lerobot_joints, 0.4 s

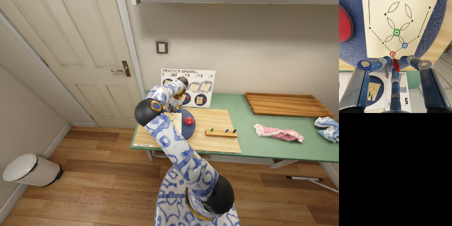R joints -54 59 -71 95 -109 -73 79, 567 129 909, 8 18 -98, 39 90 20, 26, tips 0 -21 147, 18 10 147, -18 11 146. Torso joints 520. Base. Head 0 50. Camera 17 151 1539, 64 0 -77, 0 -100 0
{"j1.pos": -53.7, "j2.pos": 59.0, "j3.pos": -71.0, "j4.pos": 95.3, "j5.pos": -108.9, "j6.pos": -72.6, "j7.pos": 78.7, "grip.pos": 18, "thumb_x.pos": 0.0, "thumb_y.pos": -20.7, "thumb_z.pos": 146.7, "index_x.pos": 18.2, "index_y.pos": 10.4, "index_z.pos": 146.8, "middle_x.pos": -18.0, "middle_y.pos": 10.5, "middle_z.pos": 146.3, "t1.pos": 519.8, "forward.pos": 0.0, "left.pos": 0.0, "turn_left.pos": 0.0, "pan.pos": -0.1, "tilt.pos": 50.3}

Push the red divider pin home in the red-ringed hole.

{"j1.pos": -54.4, "j2.pos": 62.1, "j3.pos": -72.1, "j4.pos": 89.0, "j5.pos": -115.9, "j6.pos": -75.3, "j7.pos": 79.7, "grip.pos": 18, "thumb_x.pos": 0.0, "thumb_y.pos": -20.1, "thumb_z.pos": 146.7, "index_x.pos": 18.2, "index_y.pos": 10.3, "index_z.pos": 146.9, "middle_x.pos": -17.9, "middle_y.pos": 10.4, "middle_z.pos": 146.4, "t1.pos": 519.8, "forward.pos": 0.1, "left.pos": 0.0, "turn_left.pos": 0.0, "pan.pos": -0.2, "tilt.pos": 50.3}
